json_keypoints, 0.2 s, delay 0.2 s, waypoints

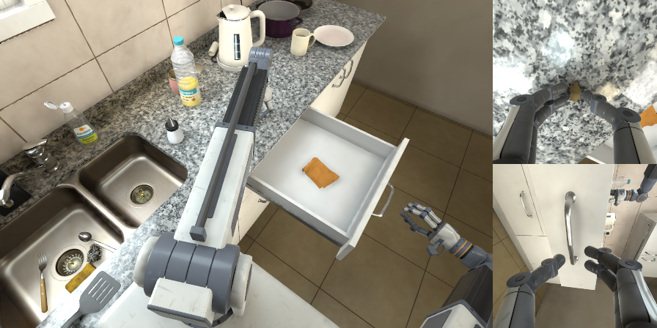R 633 -167 825, 26 95 -16, 1 17 99, 27, tips 0 -23 146, 12 22 147, -12 22 146. L 618 440 917, -1 1 -100, 55 -84 -1, 22, tips 0 20 146, 12 -19 146, -12 -19 147. Camera 19 43 1634, 46 34 -82, 60 -80 0
{"right": {"points": [601.4, -281.3, 844.5, 632.9, -171.2, 801.7, 633.3, -163.3, 848.4], "thumb": [0.0, -22.7, 145.7], "index": [11.5, 21.8, 146.6], "middle": [-11.5, 21.6, 146.4]}, "left": {"points": [619.5, 438.9, 1037.2, 629.8, 422.1, 916.9, 606.6, 457.3, 917.4], "thumb": [0.0, 19.8, 145.5], "index": [11.5, -19.4, 146.5], "middle": [-11.5, -19.3, 146.5]}}

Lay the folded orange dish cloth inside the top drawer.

{"right": {"points": [601.2, -281.4, 845.3, 632.7, -171.6, 801.5, 633.4, -163.4, 848.5], "thumb": [0.0, -22.4, 145.2], "index": [11.5, 21.2, 146.2], "middle": [-11.5, 22.5, 146.3]}, "left": {"points": [618.8, 440.1, 1037.1, 627.6, 425.7, 917.1, 608.9, 453.7, 917.1], "thumb": [0.0, 16.1, 145.5], "index": [11.5, -14.4, 146.5], "middle": [-11.5, -14.3, 146.5]}}
